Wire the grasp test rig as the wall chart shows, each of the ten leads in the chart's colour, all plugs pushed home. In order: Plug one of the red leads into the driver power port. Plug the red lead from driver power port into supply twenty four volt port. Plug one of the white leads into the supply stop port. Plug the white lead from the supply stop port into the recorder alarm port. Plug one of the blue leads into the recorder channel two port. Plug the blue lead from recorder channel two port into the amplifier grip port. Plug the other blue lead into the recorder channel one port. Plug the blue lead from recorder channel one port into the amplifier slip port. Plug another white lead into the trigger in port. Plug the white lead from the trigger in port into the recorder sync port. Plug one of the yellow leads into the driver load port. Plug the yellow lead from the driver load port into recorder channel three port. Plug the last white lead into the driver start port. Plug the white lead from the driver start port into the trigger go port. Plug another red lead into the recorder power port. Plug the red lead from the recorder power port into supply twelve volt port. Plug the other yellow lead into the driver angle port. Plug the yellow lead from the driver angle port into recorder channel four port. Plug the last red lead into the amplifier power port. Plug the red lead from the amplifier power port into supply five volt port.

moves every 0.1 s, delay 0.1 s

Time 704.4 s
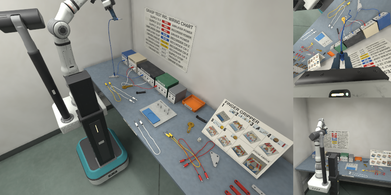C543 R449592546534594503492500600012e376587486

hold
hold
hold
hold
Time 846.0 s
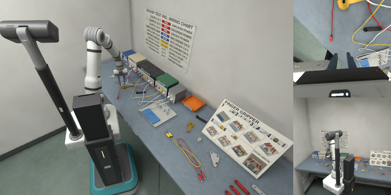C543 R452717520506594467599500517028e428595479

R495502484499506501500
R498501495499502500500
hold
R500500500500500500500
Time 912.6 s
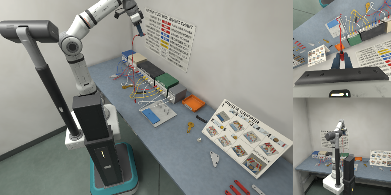C543 R495595486533594508476500597012e409587437

R483500524
R485500521
R491500513
R497500504
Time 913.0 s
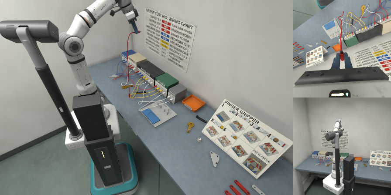C543 R488595496533594508476500597012e410587436

hold
hold
hold
hold
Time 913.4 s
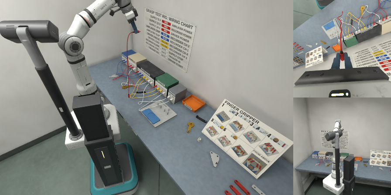C543 R488595496533594508476500597012e410587436

hold
hold
B500500506
B500500519
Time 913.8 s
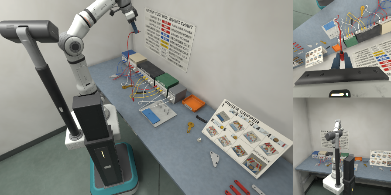C543 R488595496533594508476500597012e410587436

R499499501 B500500538
B500500557
B501500574
B501500584
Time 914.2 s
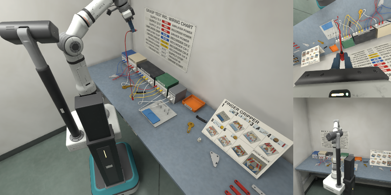C543 R481595502532594511468500595012e410587435

B501499592
B500499594
R500500500 B501499593
B501499580
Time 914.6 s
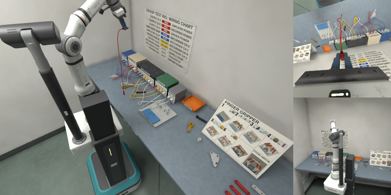C543 R467595512530594517452500587012e408587433

B500497562
R504501499 B500497541
B504498524
R499500500 B510497514
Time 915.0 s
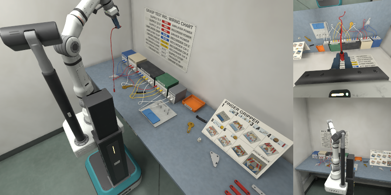C543 R457595517528594520442500582012e407587432

B519497510
B528497509
B535498508
B541498508
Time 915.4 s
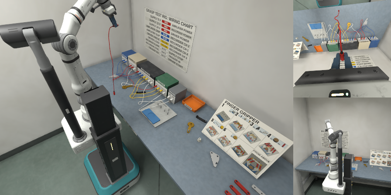C543 R451595524527594520442500581012e402587438

B546498508
B550499507
B551499506
B550499505
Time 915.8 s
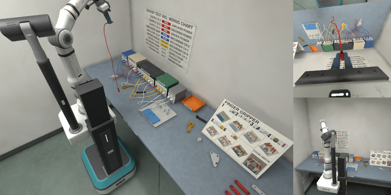C543 R439595541528594520442500581012e390587454

R501499499 B548499504
B544500504
B538500504
B531500504
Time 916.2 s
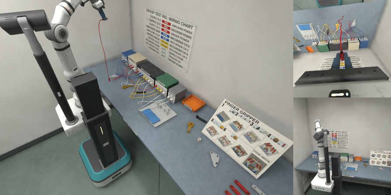C543 R427595558528594520442500581012e378587471

B524500504
B515500504
hold
hold
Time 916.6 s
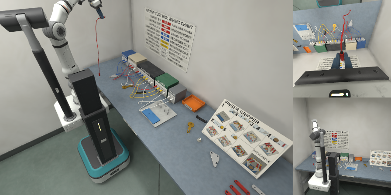C543 R422595565528594520442500582012e372587480

hold
hold
hold
hold
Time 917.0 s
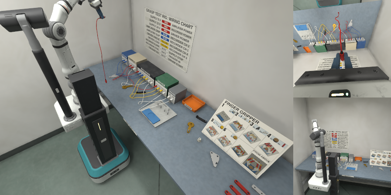C543 R422595565528594520442500581012e372587480

hold
hold
B500500500
hold
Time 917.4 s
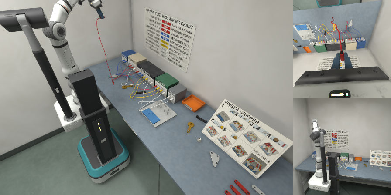C543 R422595565528594520442500581012e372587480

hold
hold
hold
hold
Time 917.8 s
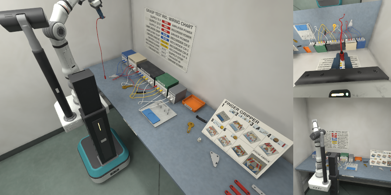C543 R422595564528594520442500581012e372587480

hold
hold
hold
hold
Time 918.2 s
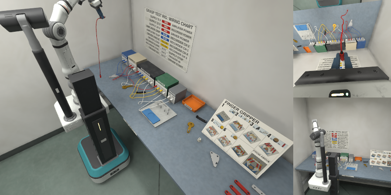C543 R422595565528594520442500581012e372587480

hold
hold
hold
hold
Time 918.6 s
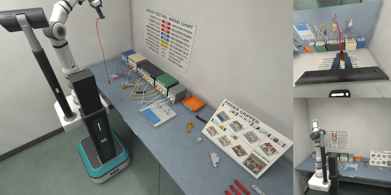C543 R422595565528594520442500581012e372587480

hold
hold
hold
hold
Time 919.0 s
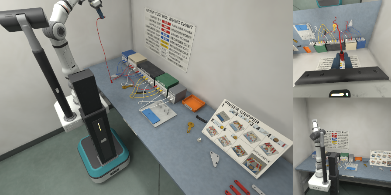C543 R422595565528594520442500581012e372587480

hold
hold
hold
hold
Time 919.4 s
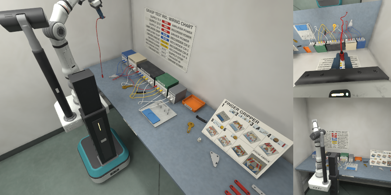C543 R422595565528594520442500581012e372587480

hold
hold
hold
hold
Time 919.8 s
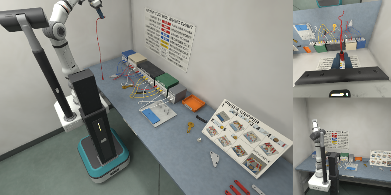C543 R422595565528594520442500581012e372587480

hold
hold
hold
hold
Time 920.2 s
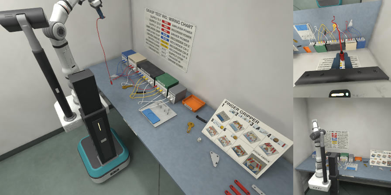C543 R422595565528594520442500581012e372587480

hold
hold
hold
hold
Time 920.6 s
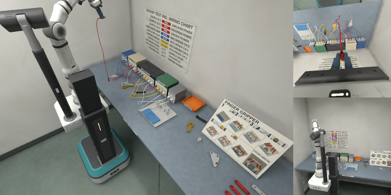C543 R422595565528594520442500581012e372587480

hold
hold
hold
hold
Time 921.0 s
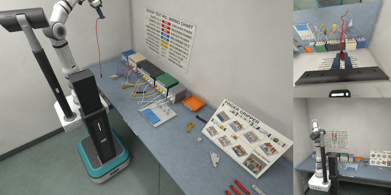C543 R422595565528594520442500581012e372587480

hold
hold
hold
hold
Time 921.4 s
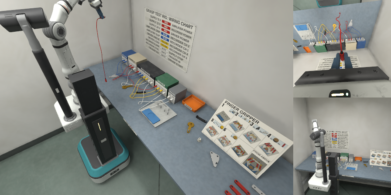C543 R422595565528594520442500581012e372587480

hold
hold
hold
hold
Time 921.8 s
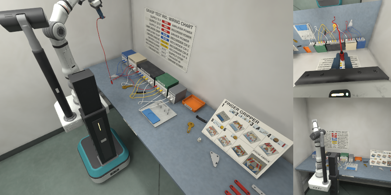C543 R422595565528594520442500581012e372587480

hold
hold
hold
hold
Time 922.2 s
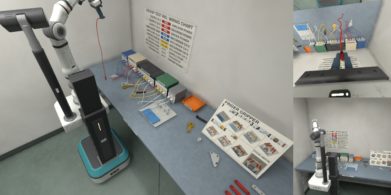C543 R422595565528594520442500581012e372587480

hold
hold
hold
hold
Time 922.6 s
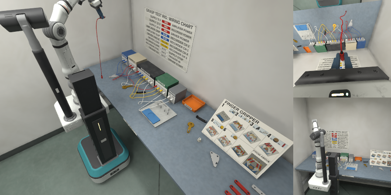C543 R422595565528594520442500581012e372587480

hold
hold
hold
hold
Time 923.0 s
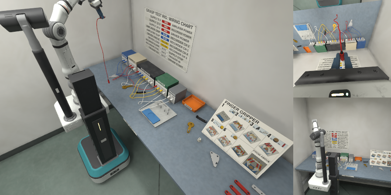C543 R422595565528594520442500581012e372587480

hold
hold
hold
hold
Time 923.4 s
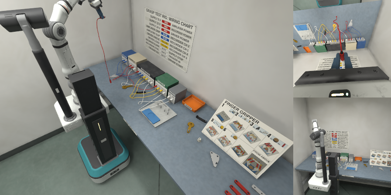C543 R422595565528594520442500581012e372587480

hold
hold
hold
hold
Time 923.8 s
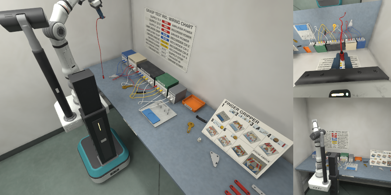C543 R422595565528594520442500581012e372587480

hold
hold
hold
hold
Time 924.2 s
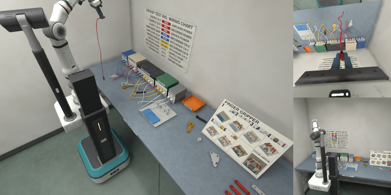C543 R422595565528594520442500581012e372587480

hold
hold
hold
hold
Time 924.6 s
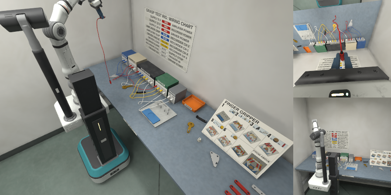C543 R422595565528594520442500581012e372587480

hold
hold
hold
hold
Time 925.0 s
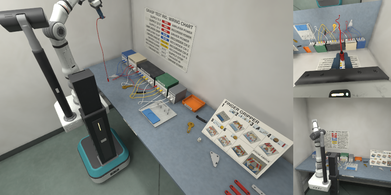C543 R422595565528594520442500581012e372587480

hold
hold
hold
hold
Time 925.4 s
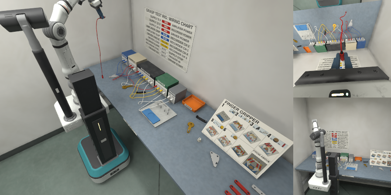C543 R422595565528594520442500581012e372587480

hold
hold
hold
hold
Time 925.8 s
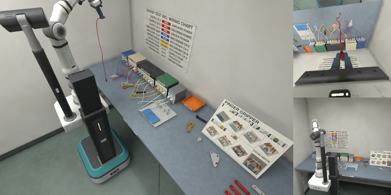C543 R422595565528594520442500581012e372587480

hold
hold
hold
hold
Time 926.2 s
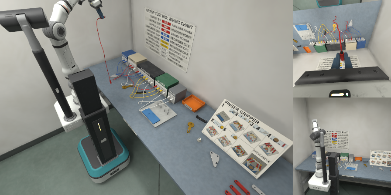C543 R422595565528594520442500581012e372587480

hold
hold
hold
hold
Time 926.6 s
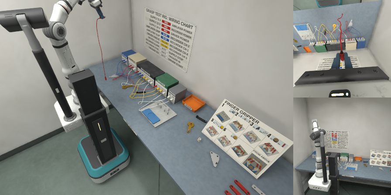C543 R422595565528594520442500581012e372587480

hold
hold
hold
hold
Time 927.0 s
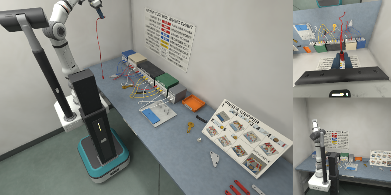C543 R422595565528594520442500581012e372587480

hold
hold
hold
hold
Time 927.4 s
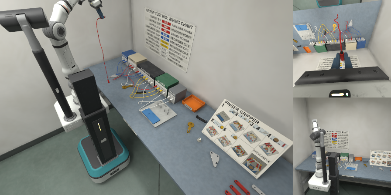C543 R422595565528594520442500581012e372587480

hold
hold
hold
hold
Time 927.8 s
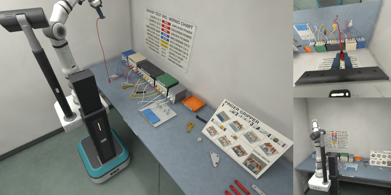C543 R422595565528594520442500581012e372587480

hold
hold
hold
hold
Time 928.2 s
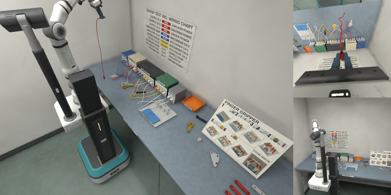C543 R422595565528594520442500581012e372587480

hold
hold
hold
hold
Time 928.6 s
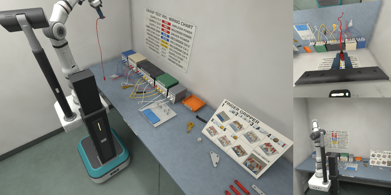C543 R422595565528594520442500581012e372587480

hold
hold
hold
hold
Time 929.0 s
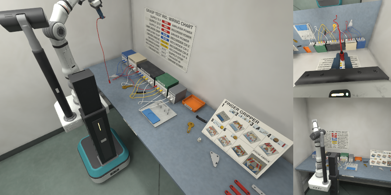C543 R422595565528594520442500581012e372587480

hold
hold
hold
hold
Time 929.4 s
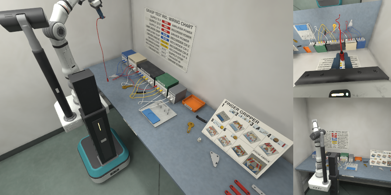C543 R422595565528594520442500581012e372587480

hold
hold
hold
hold
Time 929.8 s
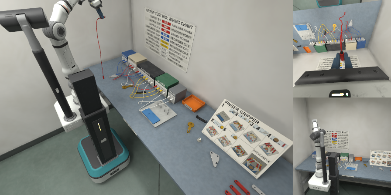C543 R422595565528594520442500581012e372587480

hold
hold
hold
hold
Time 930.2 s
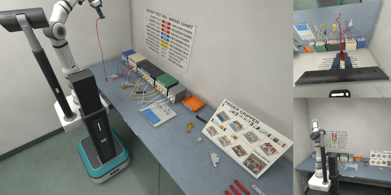C543 R422595565528594520442500581012e372587480

hold
hold
hold
hold
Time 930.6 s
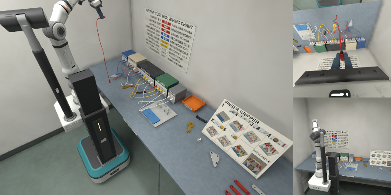C543 R422595565528594520442500581012e372587480

hold
hold
hold
hold
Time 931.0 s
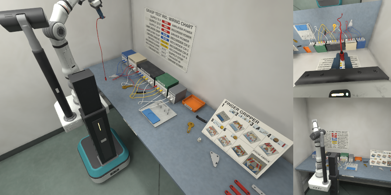C543 R422595565528594520442500581012e372587480

hold
hold
hold
hold
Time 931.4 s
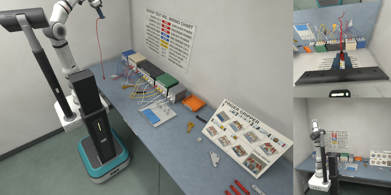C543 R422595565528594520442500581012e372587480

R494500511
R487500523
R484500529
R484500528
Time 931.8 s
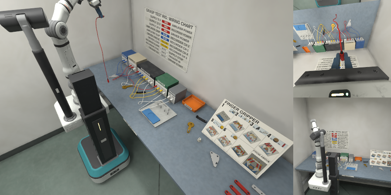C543 R419595569528594520442500581012e374587483

R485501526
R485503526
R485506527
R485509527
